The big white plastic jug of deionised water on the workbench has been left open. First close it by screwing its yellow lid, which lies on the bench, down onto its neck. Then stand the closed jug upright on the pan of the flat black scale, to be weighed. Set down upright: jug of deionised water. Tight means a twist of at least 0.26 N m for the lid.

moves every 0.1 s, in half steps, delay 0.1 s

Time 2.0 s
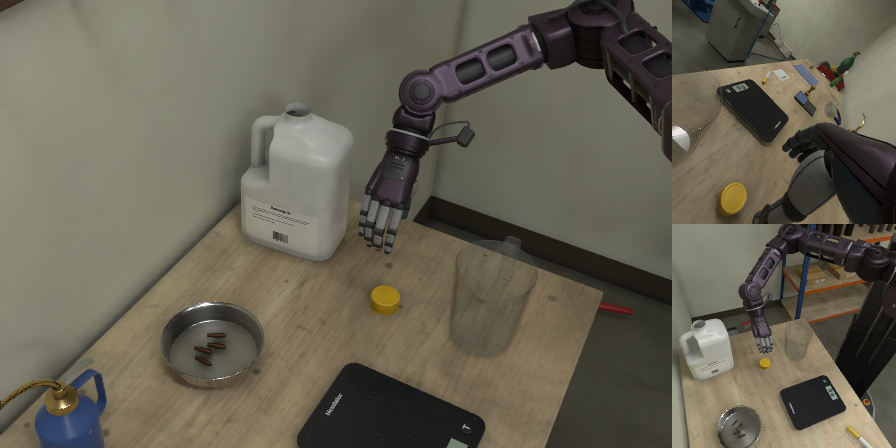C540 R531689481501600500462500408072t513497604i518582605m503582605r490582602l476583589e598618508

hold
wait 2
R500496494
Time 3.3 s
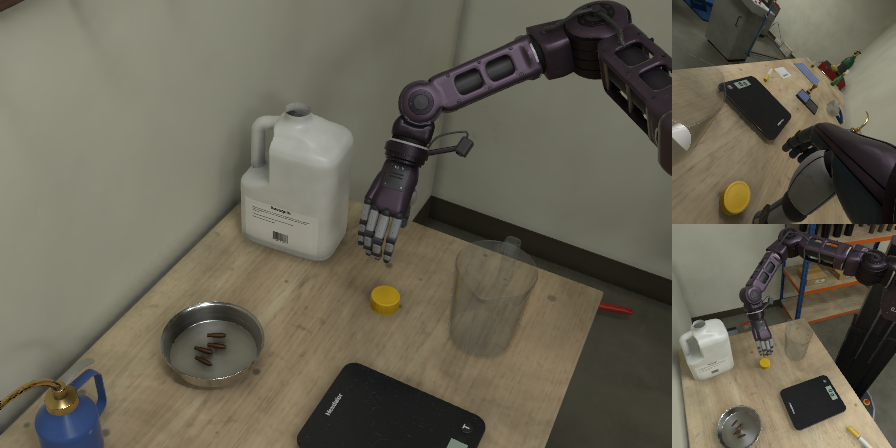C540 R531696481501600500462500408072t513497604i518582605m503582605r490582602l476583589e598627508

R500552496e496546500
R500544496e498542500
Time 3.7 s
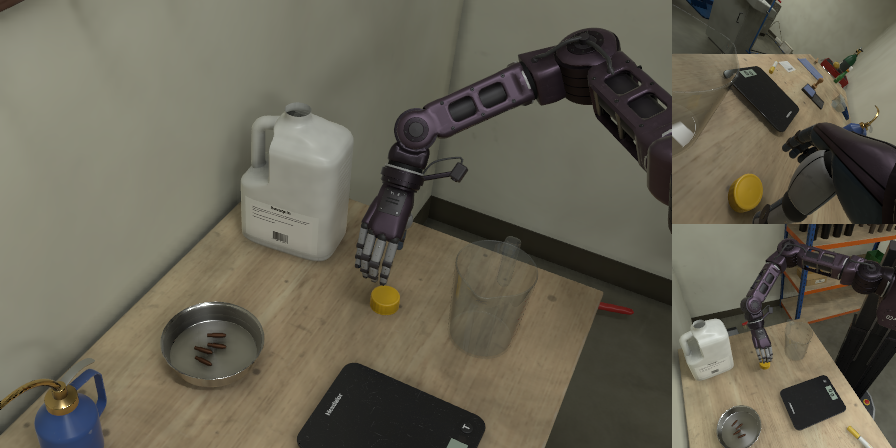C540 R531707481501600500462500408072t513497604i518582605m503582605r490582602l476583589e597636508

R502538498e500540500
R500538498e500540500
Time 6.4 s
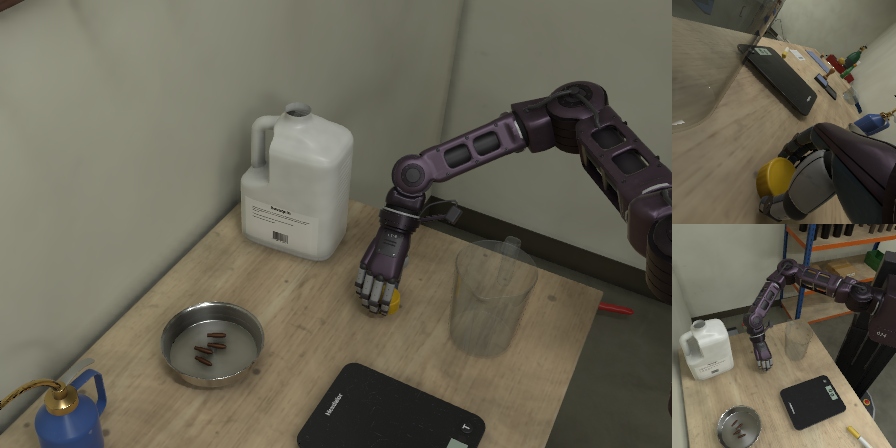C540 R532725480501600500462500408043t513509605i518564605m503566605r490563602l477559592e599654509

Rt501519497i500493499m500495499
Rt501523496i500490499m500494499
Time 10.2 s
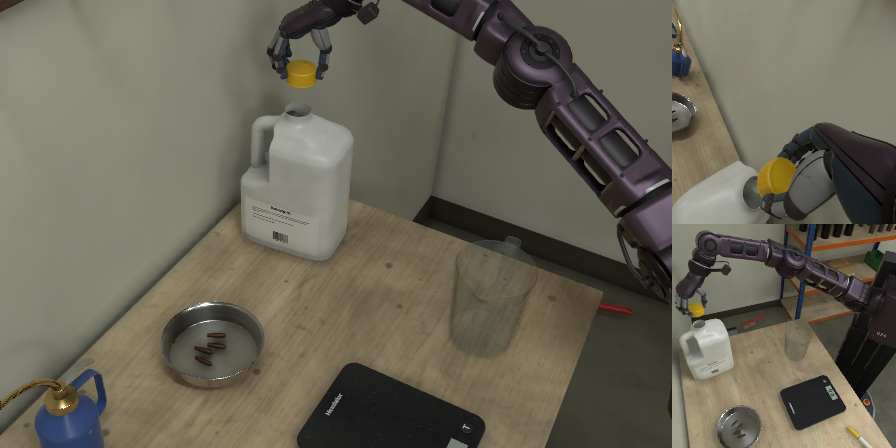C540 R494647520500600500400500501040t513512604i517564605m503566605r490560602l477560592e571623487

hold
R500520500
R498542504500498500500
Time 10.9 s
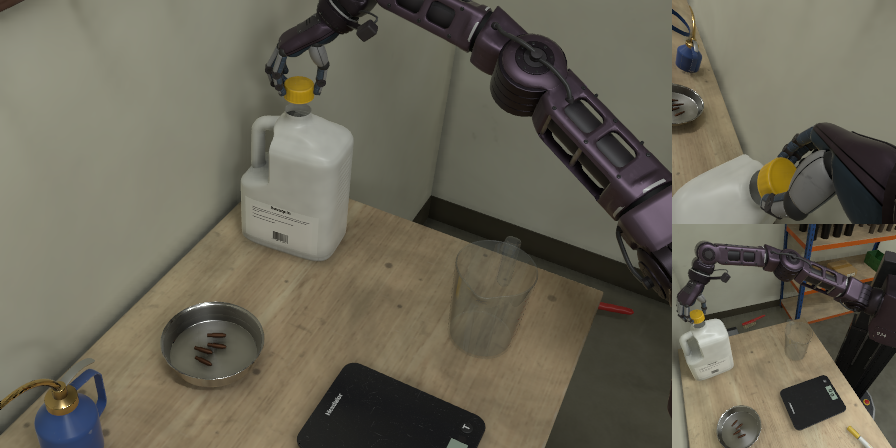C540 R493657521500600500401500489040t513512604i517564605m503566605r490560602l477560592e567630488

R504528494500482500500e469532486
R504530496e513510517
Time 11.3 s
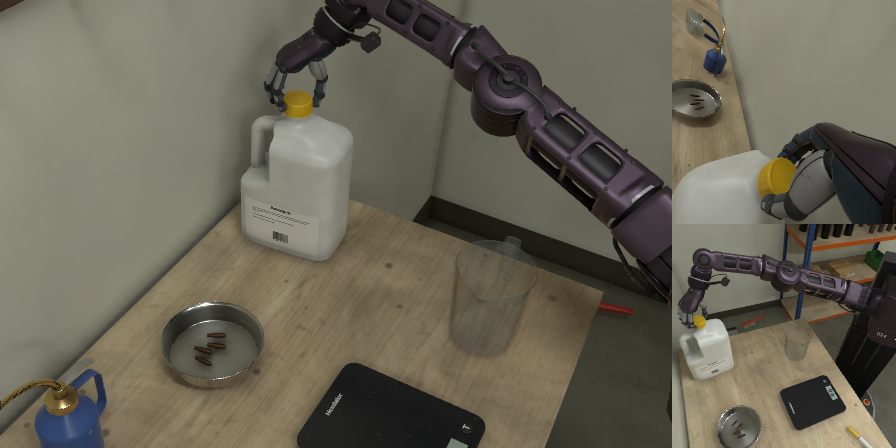C540 R493662521500600500402500478040t512512604i517563605m504565605r490560602l477560592e566633488

Re502502504
hold
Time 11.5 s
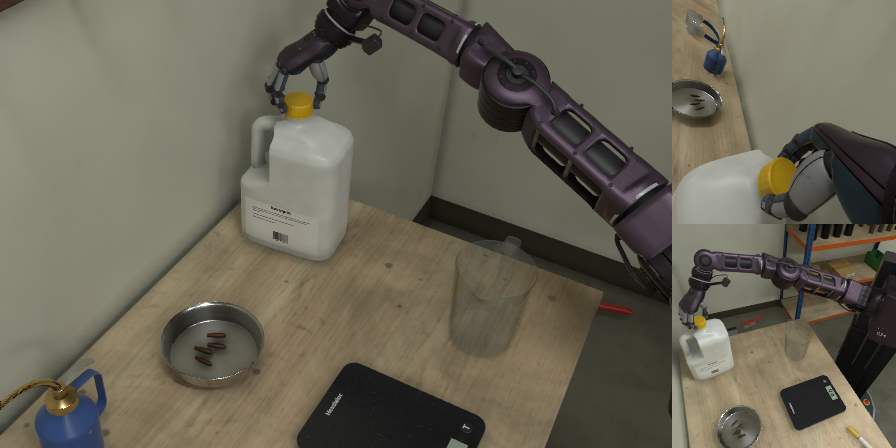C540 R493662521500600500402500478040t512512604i517563605m504565605r490560602l477560592e566633488

hold
R502504498500516498500
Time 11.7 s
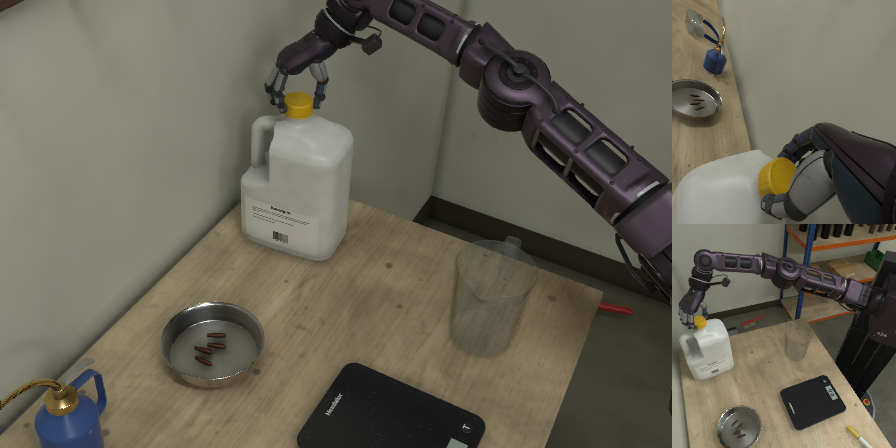C540 R493662521500600500402500478040t512512604i517563605m504565605r490560602l477560592e566633488

R502504498500534498500
R502504498500552500500t502523496i500489498m499493499r500497499
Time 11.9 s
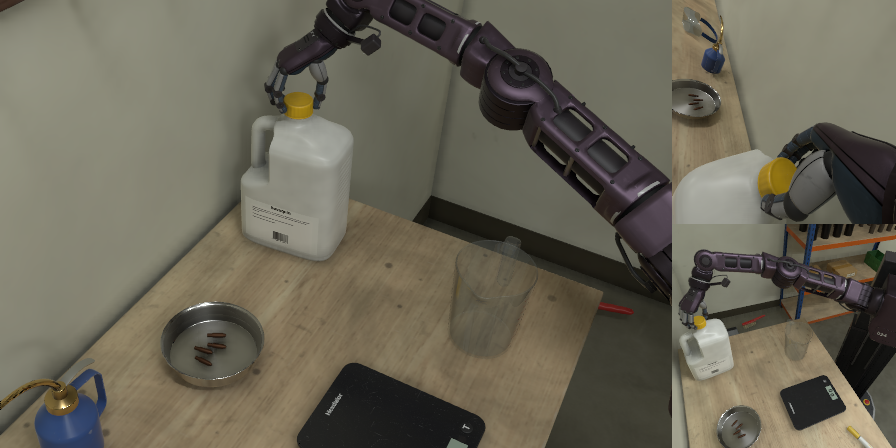C540 R493662521501600500401501486040t512512604i517563605m504565605r490560602l477560592e572631492

R500506498500566500500
R500506498500572500500e528460498
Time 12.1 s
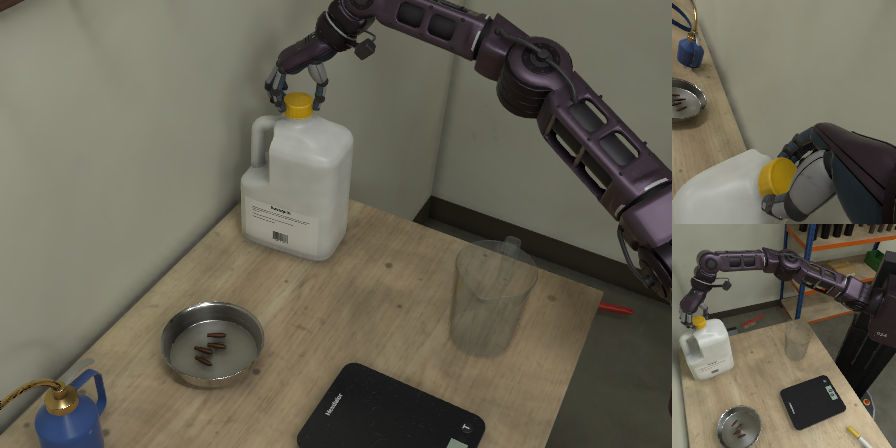C540 R493662521500600499400500506040t512512604i518563605m503566605r490561602l477560592e577628494

R498506498500574500500
R498506498500574500500
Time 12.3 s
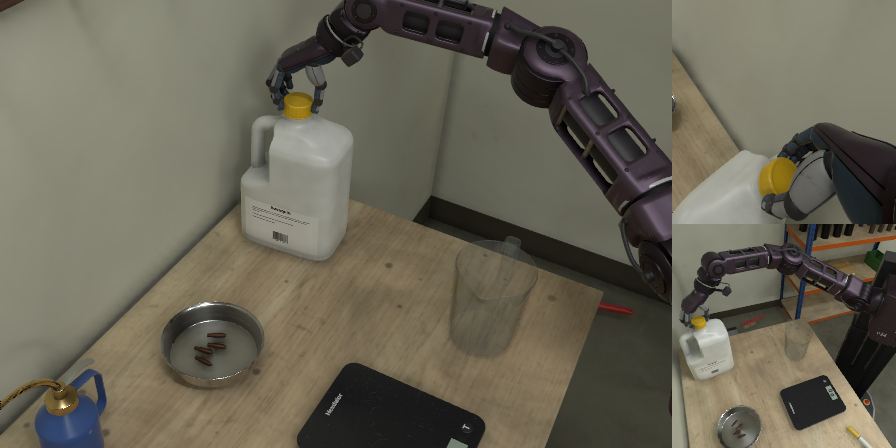C540 R493662521500600499405500532039t512513604i518564605m502566605r490561602l477560592e578622492

R500506498500574500500
R500506500500572498500
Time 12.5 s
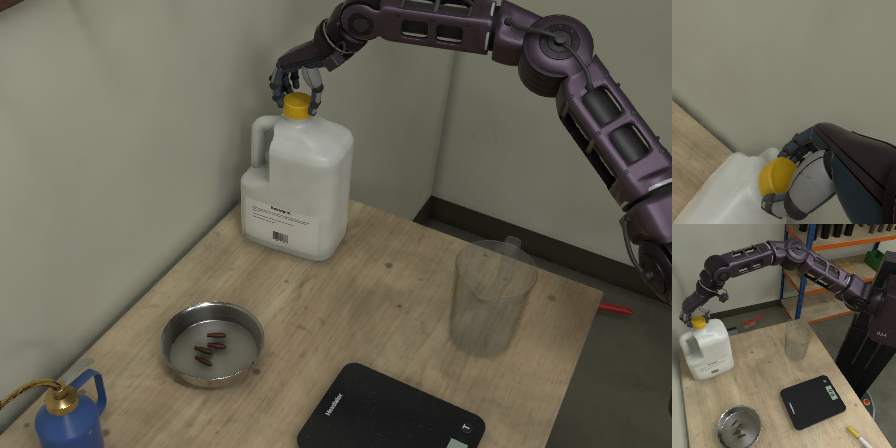C540 R492662521499600499417500556039t512513605i518564605m502566605r489561602l477560592e576618488

R500506500500574498500
R500506500500574500500t502521495m501491498
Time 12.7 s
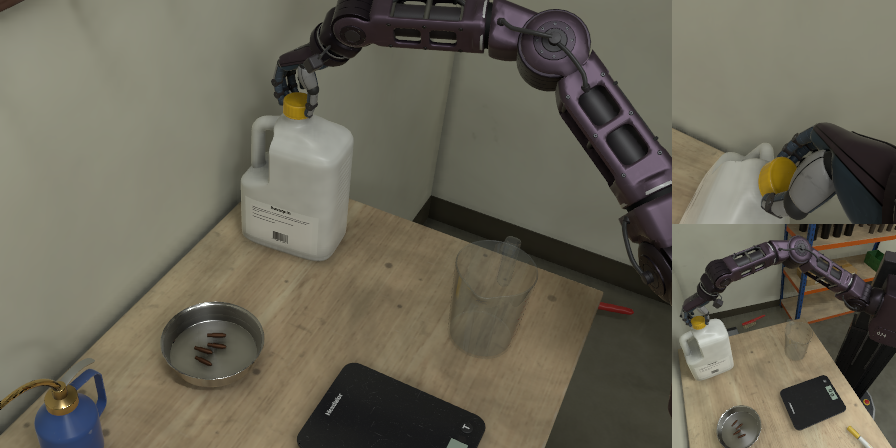C540 R492662522500600499435500576039t513513605i518564605m502566606r489561602l477560592e572615482

R500506500500572500500
R500506502500574498500
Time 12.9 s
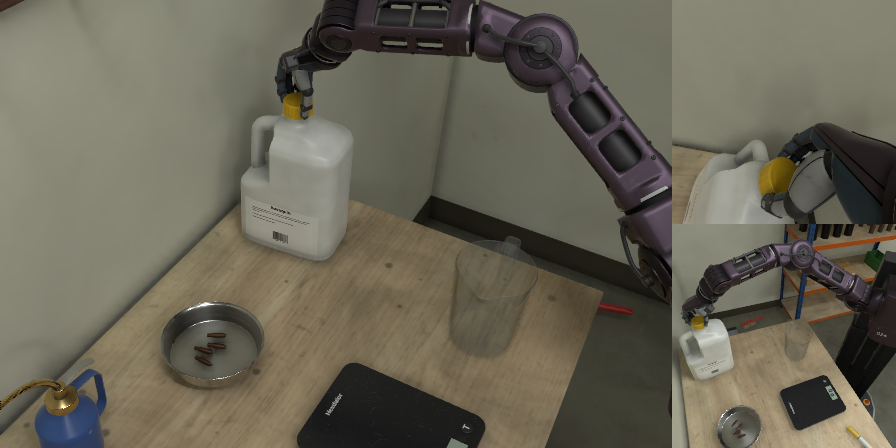C540 R492662522499600499458500591039t513513605i518564605m503566605r490561602l477560592e566616477

R500506500500572498500
R502506500500556500500
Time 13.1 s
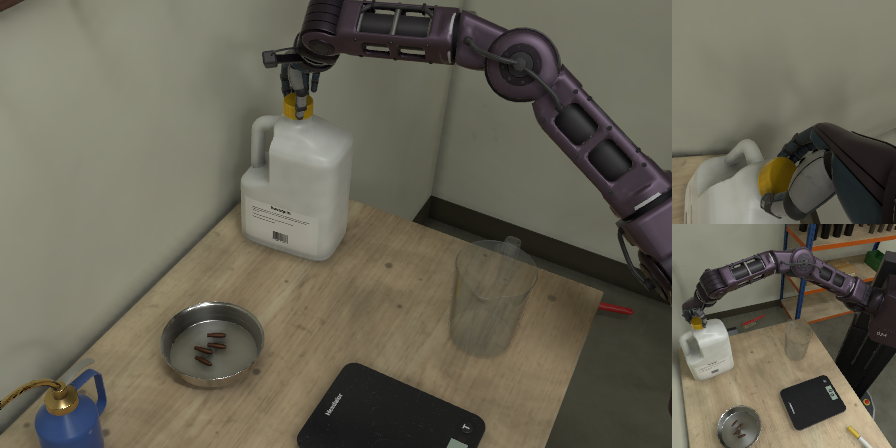C540 R492662522500600499483501599039t513513604i518564605m503566605r490560602l477560592e558621472

R506508502500542500500e444570467
R502506498500526500500e455564472
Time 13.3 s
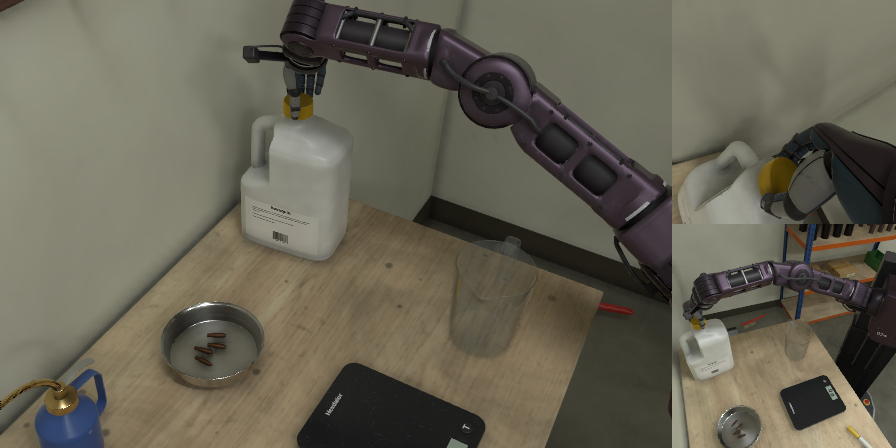C540 R492663523499600499502501600039t514512604i518564605m503566605r490560602l477560592e553628469

R496504492e479538489
Re494512500
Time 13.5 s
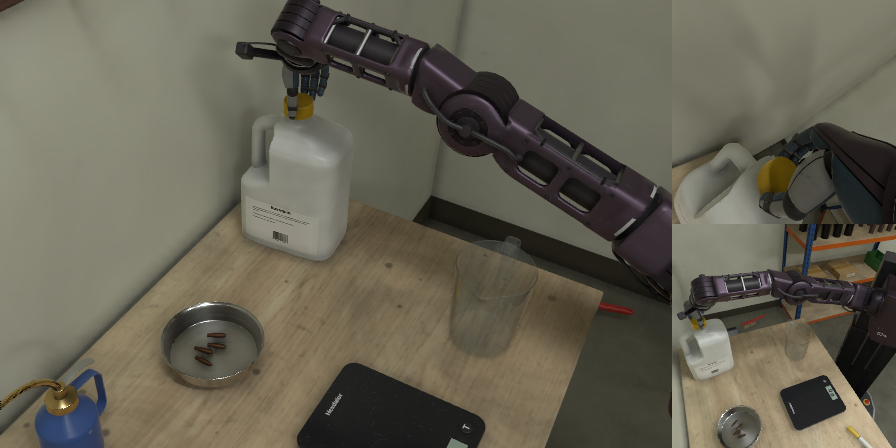C540 R492663523499600500509500600039t514513604i518564605m503566605r490560602l477560592e550632467

R500504496500500500500
hold
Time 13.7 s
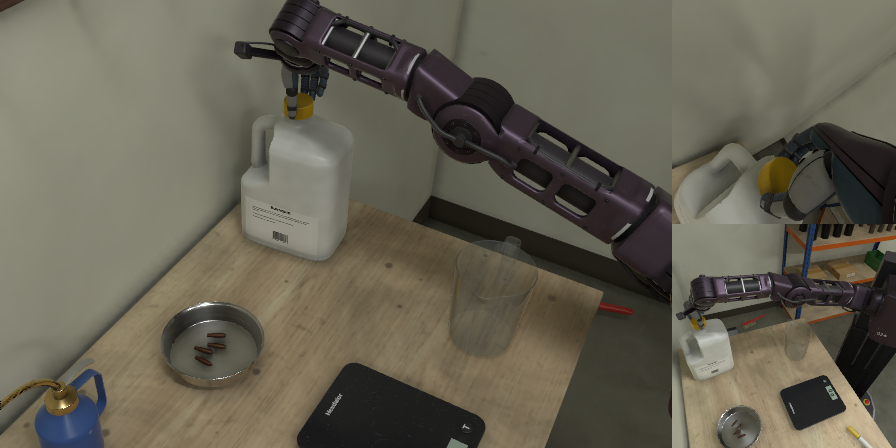C540 R492663523499600500509500600039t514513604i518564605m503566605r490560602l477560592e550632467

Rt500520496m500492499
R502504496t500510499i499495499m500496499r500499500
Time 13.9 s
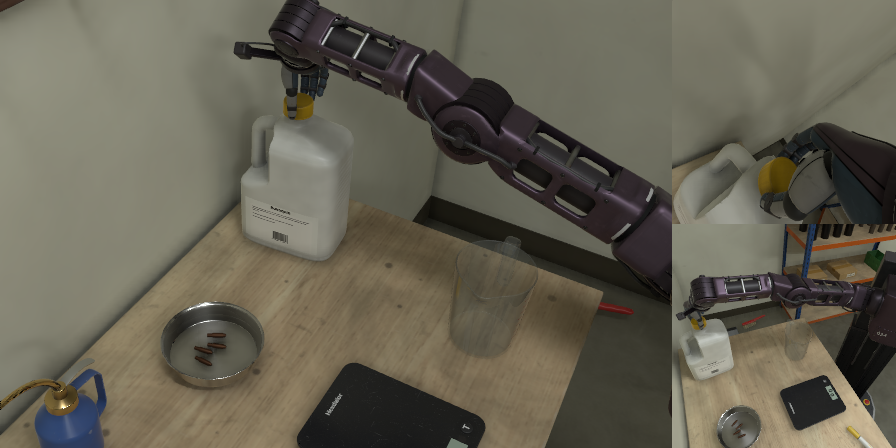C540 R492663523499600500509500600039t514513604i518564605m503566605r490560602l477560592e550632467

R502500496t500499500i500501500m501500500r500501500
R502498496t500498500i500502500m500502500r500503500l500503500
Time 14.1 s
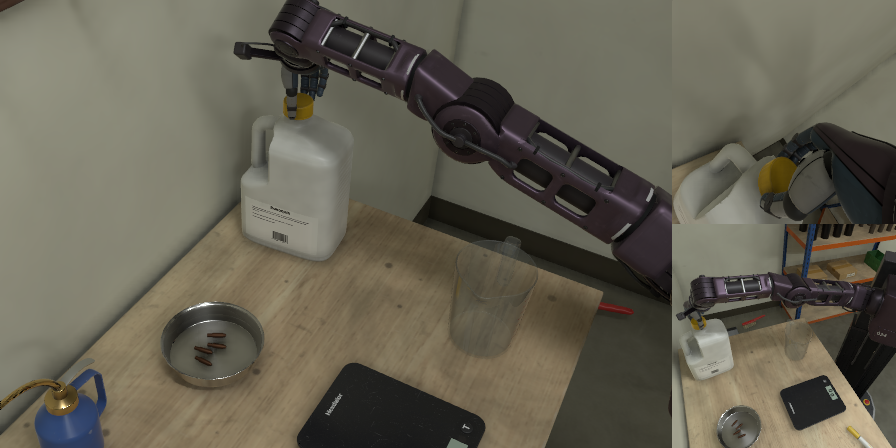C540 R492663523499600500509500600040t514512604i518564605m503566605r489560602l477560592e550631467

Rt500496500i500504500m500504500r500504500l500505500
R502496498500490500500t500490500i500511500m500511500r500513500l500514500e503478488
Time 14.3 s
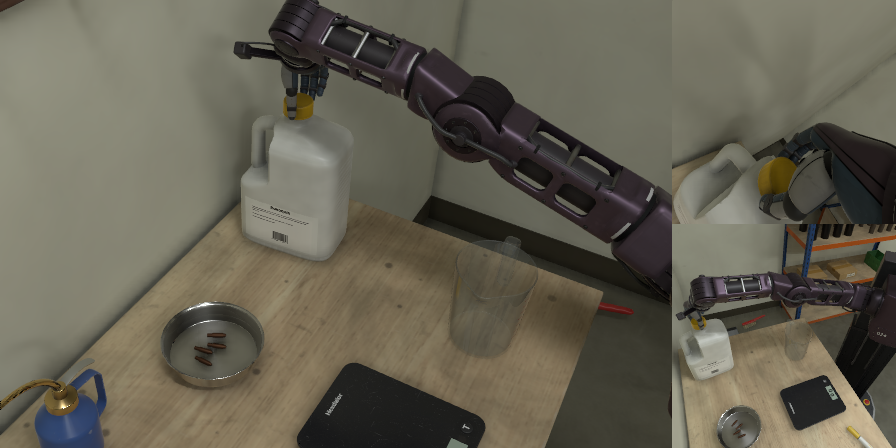C540 R492663523500600500509500600043t514511604i518566605m503568605r489562602l477561592e550632467

R504496498500476500500t499491500r500513500l501513500e517440483
R510494499500458500500t499495500m500505500e542414498
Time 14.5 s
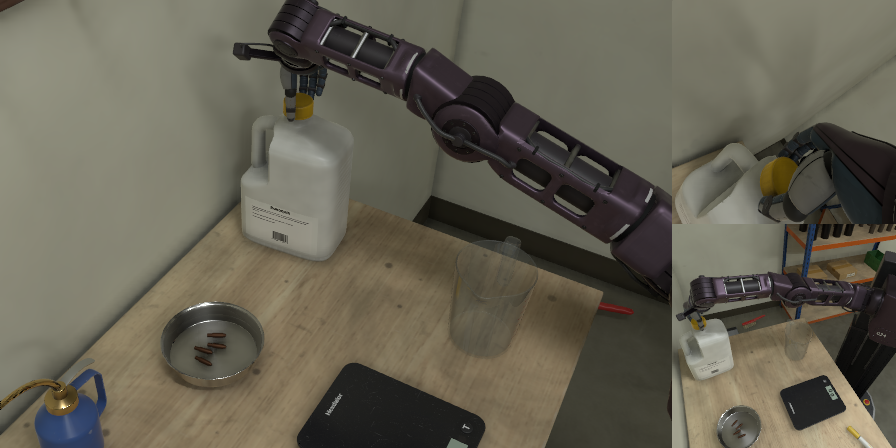C540 R492663523500600500504500600055t514505605i518572606m503574605r489569602l476570592e552626465

R508496496500430500500i500501500e572412534
R504498494500408502500l500502499e592438571
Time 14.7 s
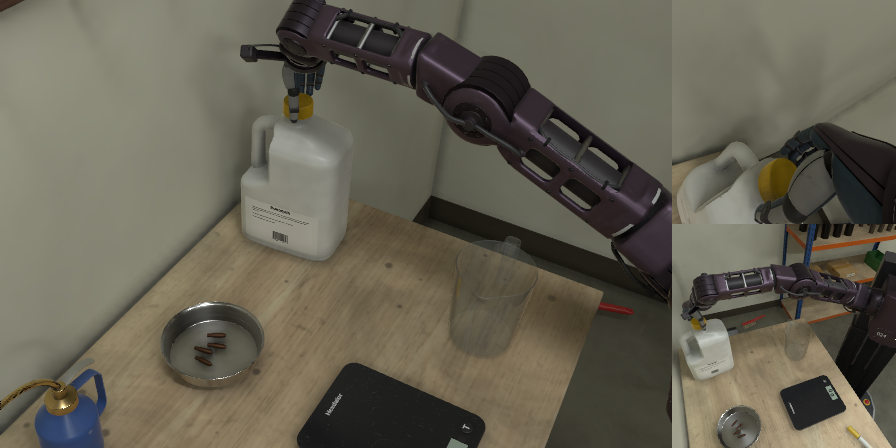C540 R492662523501600499485501599061t513502604i518576605m503577605r489575602l477575592e559616468

R502500492500400502500e591476587
R502500494500400502500
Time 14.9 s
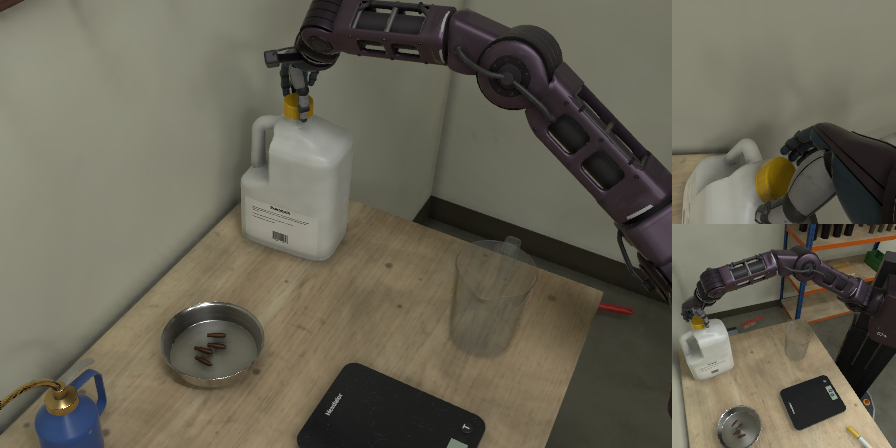C540 R493662522500600499450501587061t513503604i518575605m503576605r489576602l478575592e569612477

R502498494500402500500
R502498494500402500500l499503499
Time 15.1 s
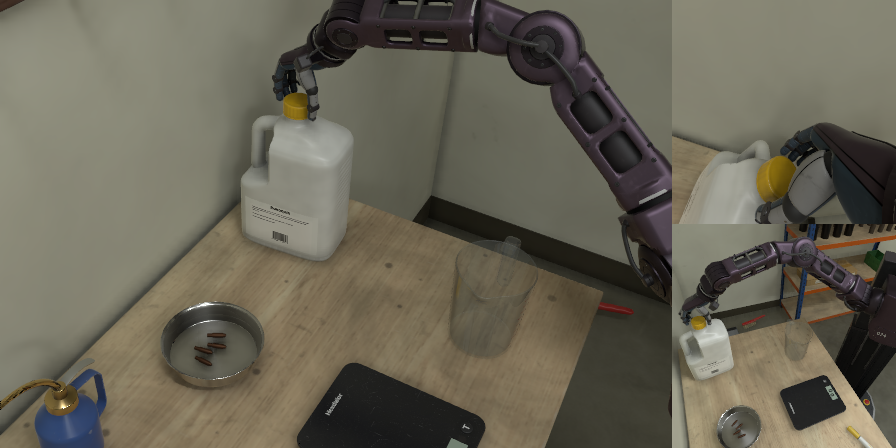C540 R493662522500600500422500562060t513503604i518575605m503576605r489576602l478574592e576616486

R504500496500402500500
R506502500500414500500
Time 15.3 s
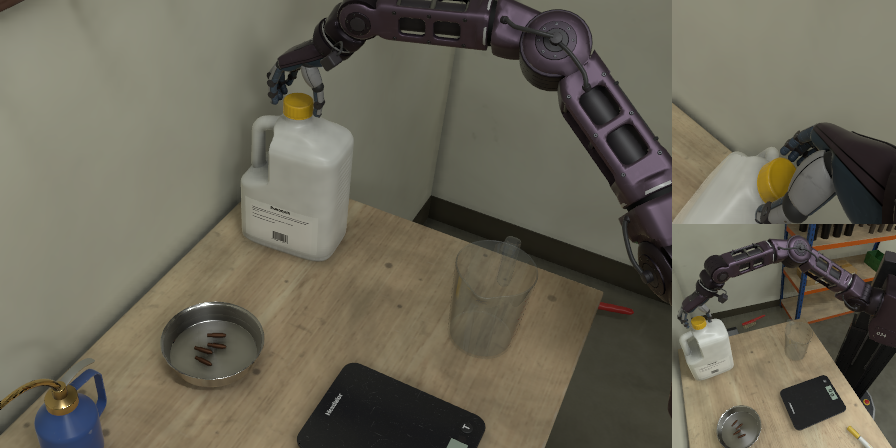C540 R492662521500600500405500530060t513503604i518575606m503576605r489576602l478575592e577623492

R506502500498440500500
R504500496500460500500
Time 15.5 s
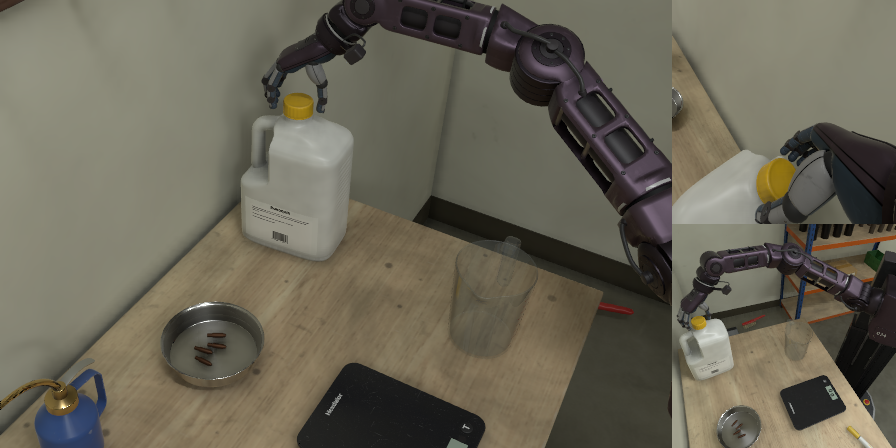C540 R493662522500600500400500502060t513503604i518575606m503576605r489576602l477575591e574628492

R504498496500468500500
R504498496500472500500
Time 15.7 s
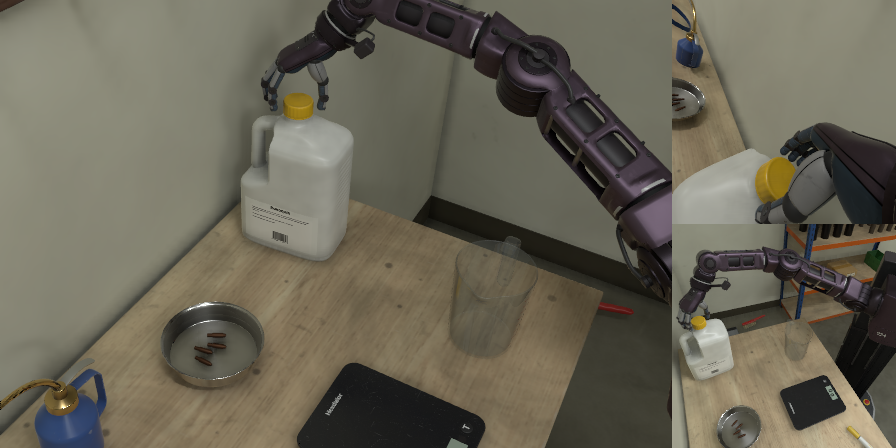C540 R493662522500600500401500488060t513503604i518575606m503576605r489576602l477576591e569631490

R502502494500482500500e448530467
Re477516485
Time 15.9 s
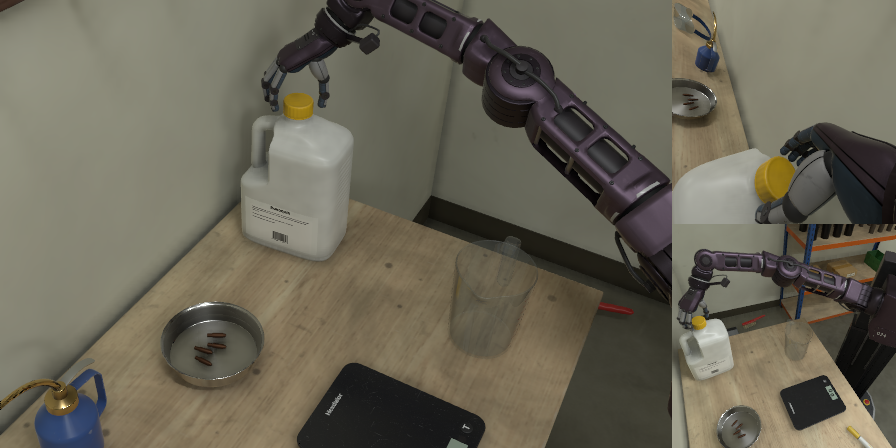C540 R493662522500600500402500479060t513503604i518575606m503576605r489576602l477576591e563634486

hold
hold
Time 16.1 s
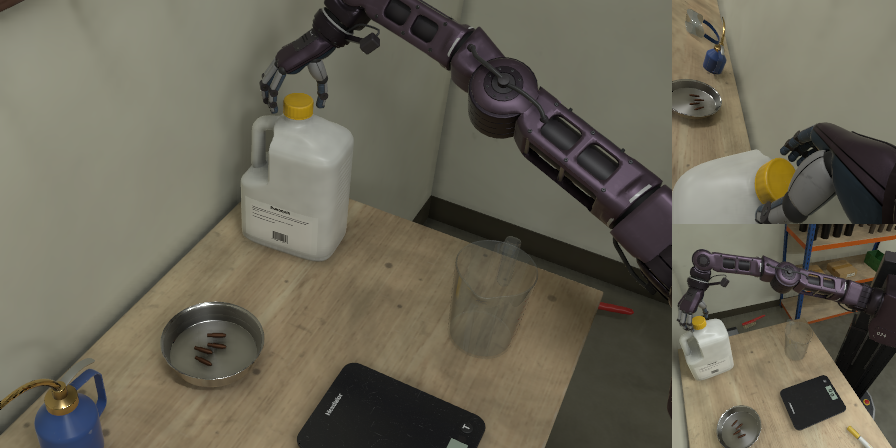C540 R492662522500600500403500478060t513503604i518575606m503576605r489576602l477576591e563635486

hold
R504500496
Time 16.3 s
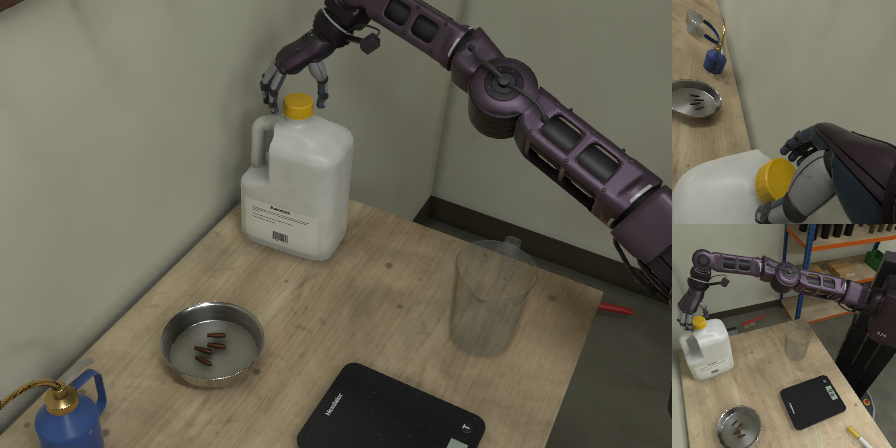C540 R493662522500600499402500478060t513503604i518575606m503576605r489576602l477576591e563635486

R504500496t500505500i500496500m500495500r500495500l500495500
Rl500495500
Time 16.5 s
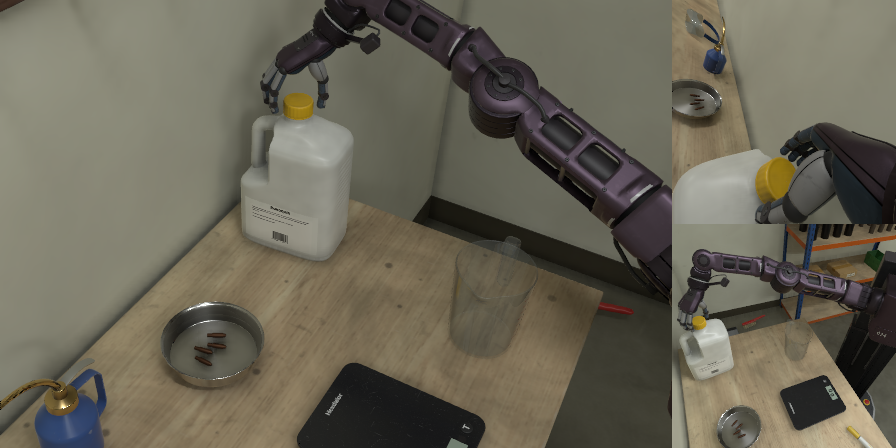C540 R493662522500600499402500478059t513503604i518575606m503575605r489575602l477574592e563634486

Rt500505500i500496500m500495500r500495500l500497500
Rt500505500i500495500m500495500r500495500l499501499
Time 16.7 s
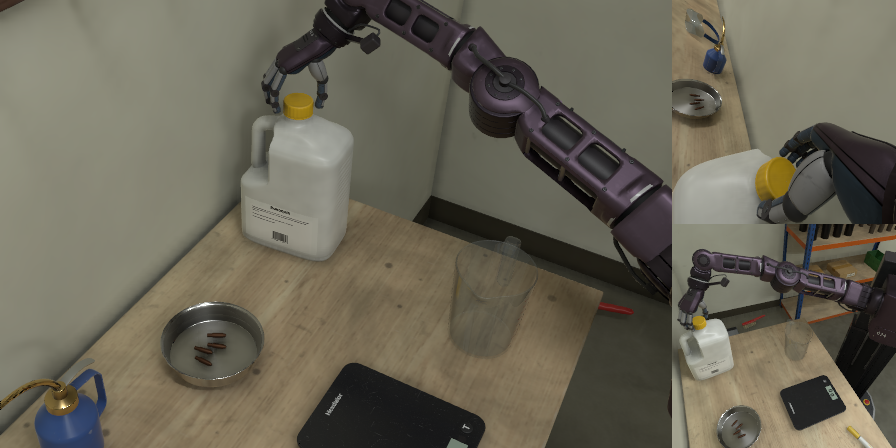C540 R493662522500600499402500478052t513507604i518572605m503572605r489571602l478568593e563634486

Rt500505500m500495500r500495500l499502498
Rt500505500i500495500m500495500r500495500l499503498
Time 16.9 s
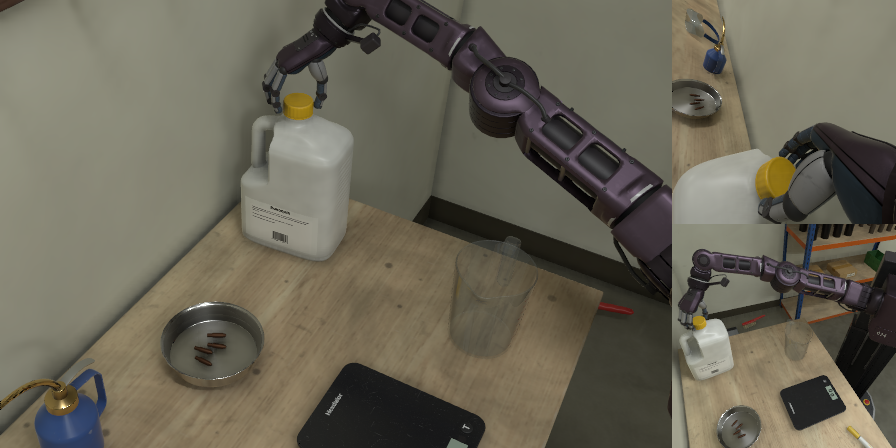C540 R493662522500600499402500478047t513509604i518568606m503568605r489568602l478569593e563634486

Rt500499500i500495500m500495500r500495500l499506498
Ri500495500m500495500r500495500
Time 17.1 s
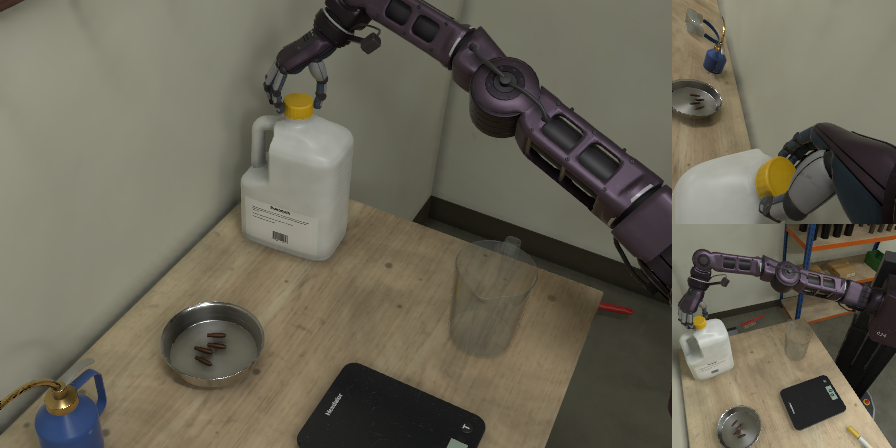C540 R493662522500600499402500478044t513510605i518566606m503566606r489565602l477571592e563634486

Ri500494500m500499500r500495500
Rt500511499i499496499m500498499l500498500
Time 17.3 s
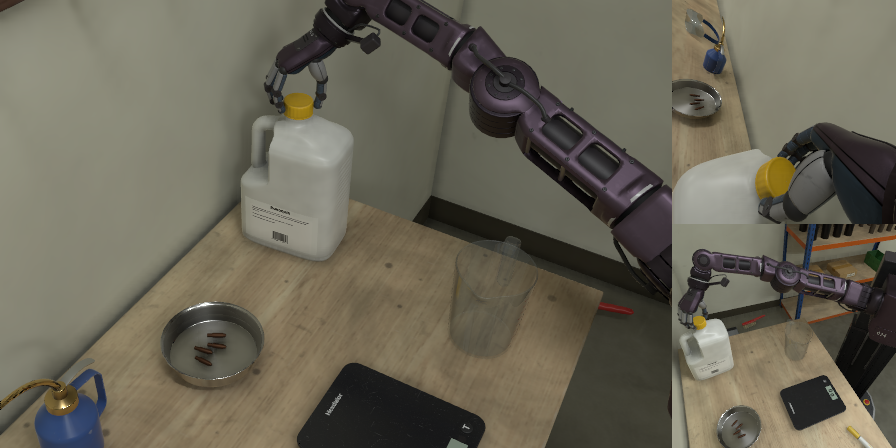C540 R493662522500600499402500478044t513508604i518564606m503565606r489562602l476575591e563634486

Rt501522497i499493499m501497499
Rt502529494i499489497m501494498l500497501
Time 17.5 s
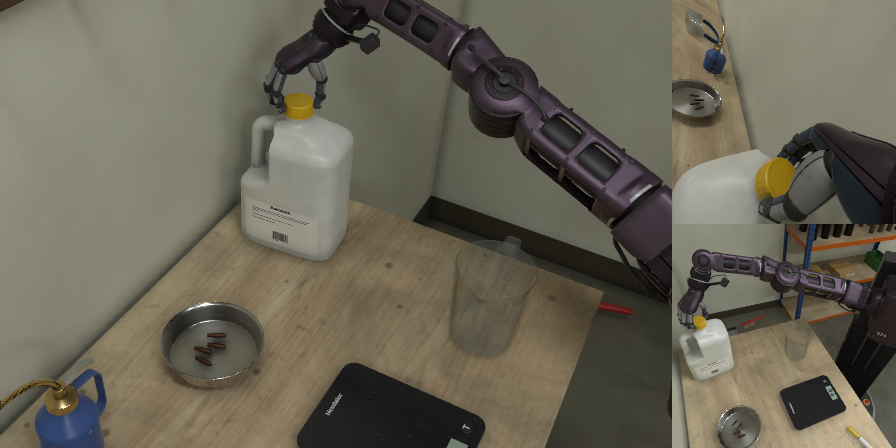C540 R493662522500600499402500478041t513510604i518564605m503565605r489560602l477573591e563634486

R504500498500506500500i500488497m501493498l500498500e521488515
R502502498500518500500t501523495m500491498r500498500e550474533
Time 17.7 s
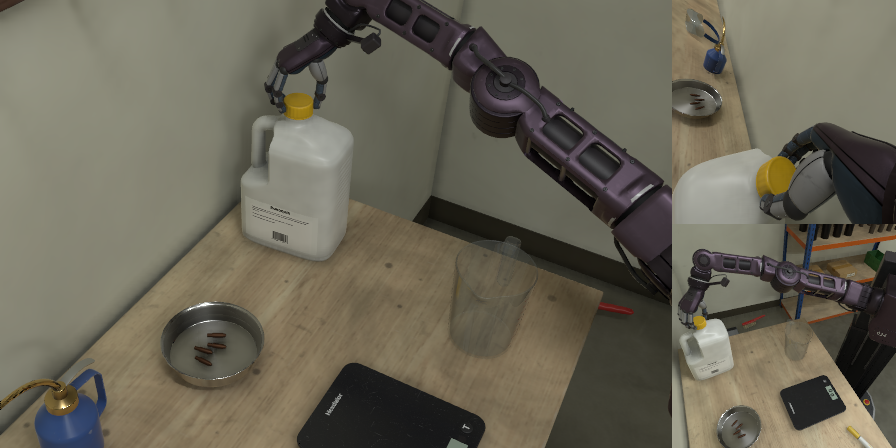C540 R493662522501600499402501480040t513512604i518564605m504565605r489560602l476572592e565633487

R502504496500526500500t500519496i499488498m500492498
R502506496500540500500t501518497i499489499l500499500
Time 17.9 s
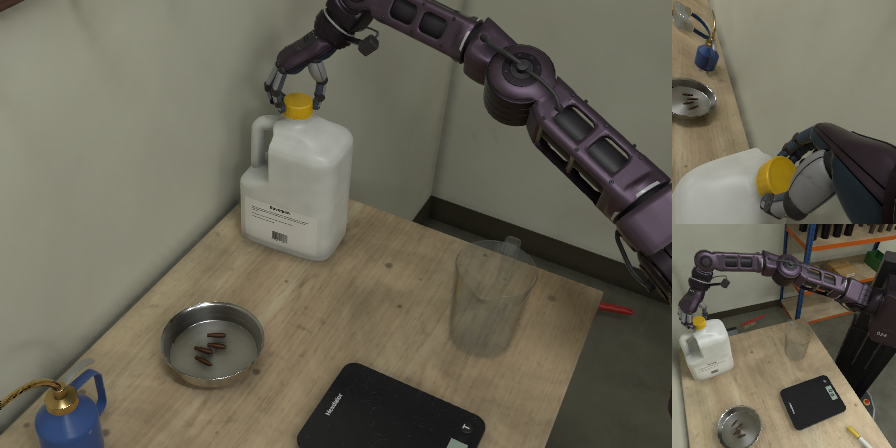C540 R493662522500600499401500489040t512512604i518564605m503566605r489560602l477570592e571630491

R500506498502560500500t502520496i499488498r500497499l500498500
R500504498502570500500t503523495i499487497m500491498
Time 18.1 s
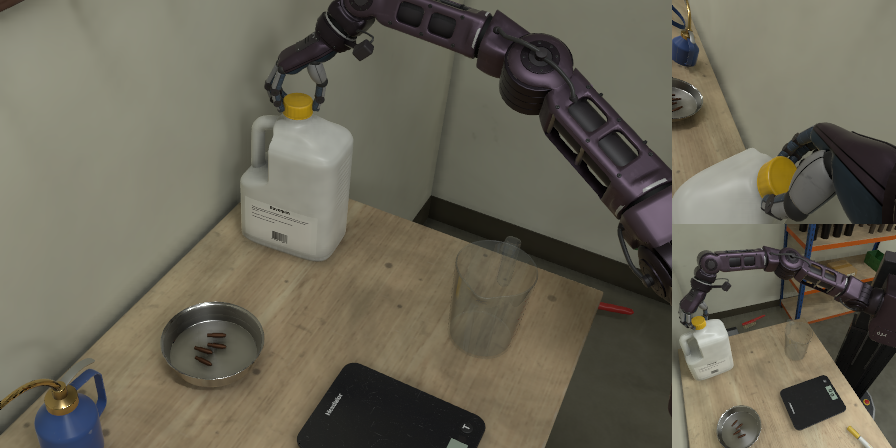C540 R493663522500600500400500510040t512512604i518564605m503565605r489559602l477570592e576626493

R500504500500574500500t503526494i499485497m500490498l500498500e509448476
R500504500500574500500l500498500e490446459
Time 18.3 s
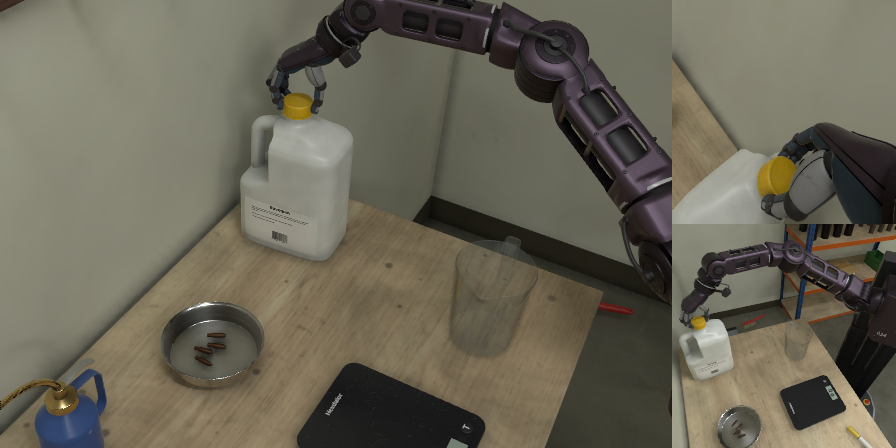C540 R493663522500600500407500536040t512512604i518564605m503565605r489559602l477568592e578621491

R502504500500574500500e475452449
R502504500500574498500l500498500
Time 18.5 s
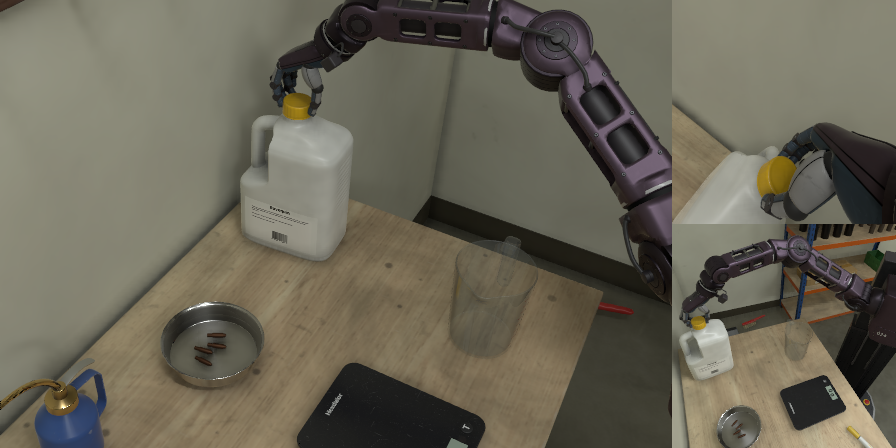C540 R493663522499600499419500559040t513513604i518565605m503565605r489559602l476567592e576615486

R502504500500574498500
R502504500500574498500
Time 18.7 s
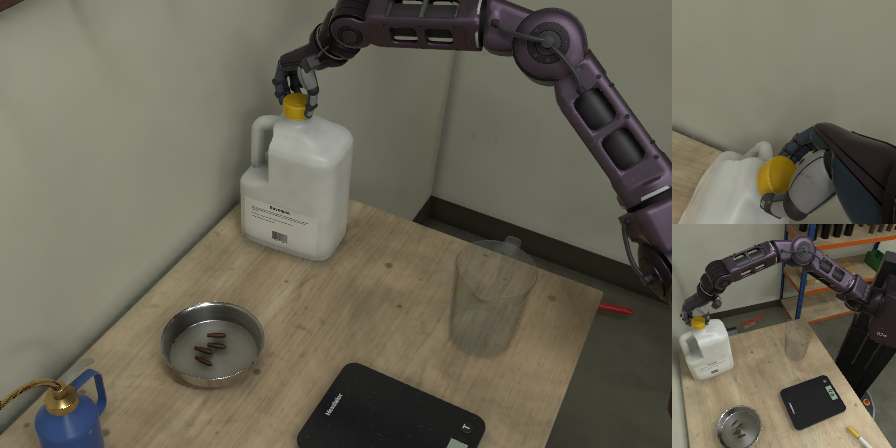C540 R493663522500600499438500579040t513513604i518565605m503565605r489559602l476566592e571613479

R504504500500574498500l500498500
R504504500502574498500
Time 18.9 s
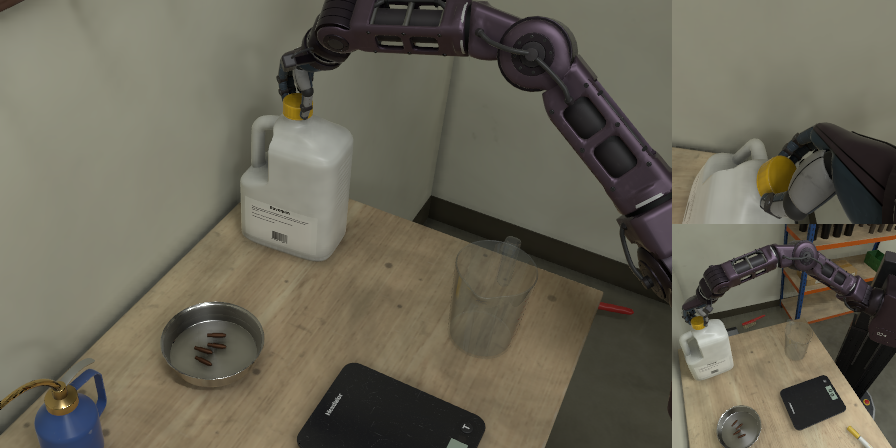C540 R493663522499600499462501592040t514513604i518565605m503565605r489558602l476566592e565614474

R504504502502574498500
R504504500500562500500t500526494l501498500
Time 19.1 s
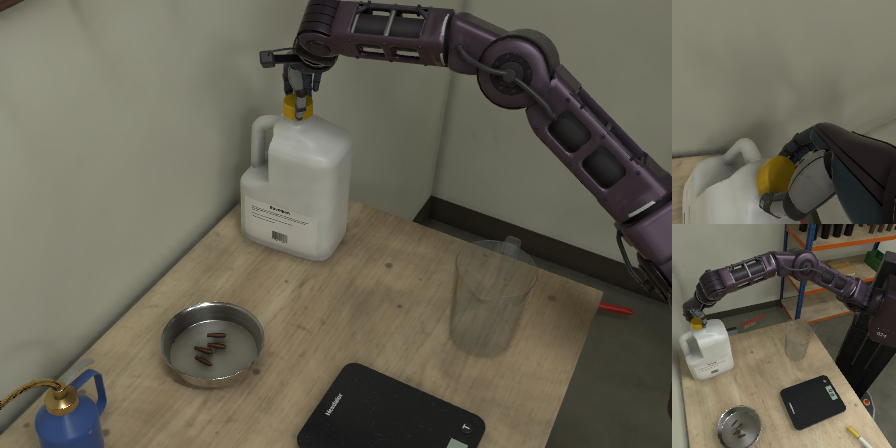C540 R493663523500600500488500599040t514512604i518564605m503565605r489558602l476564592e558619470

R504504498500542500500
R506504498500524498500
